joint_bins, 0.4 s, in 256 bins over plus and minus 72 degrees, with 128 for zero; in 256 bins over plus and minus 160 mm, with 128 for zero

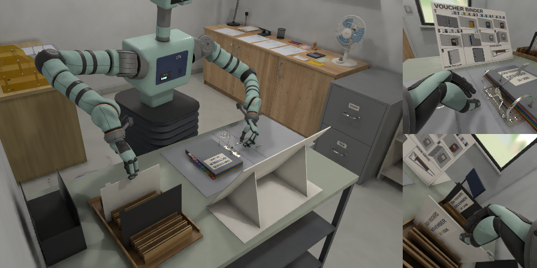R joints 113 112 -123 109 90 -41 44, 461 -492 966, 0 0 -100, 99 -12 0, 12, tips 13 27 104, 18 52 105, 3 51 105. L joints 39 51 -48 107 64 -36 70, 490 79 836, -11 -70 -71, -99 16 0, 13, tips 13 -26 105, 18 -52 105, 4 -53 105. Torso joints 229. Base. Camera 1146 -902 1601, -58 62 -53, 72 70 3

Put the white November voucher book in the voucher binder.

126 126 127 128 125 132 130 1 128 131 128 128 124 128 128 124 128 128 128 128 128 128 128 128 44 128 128 128 128 128 128 128 128 128 128 128 128 128
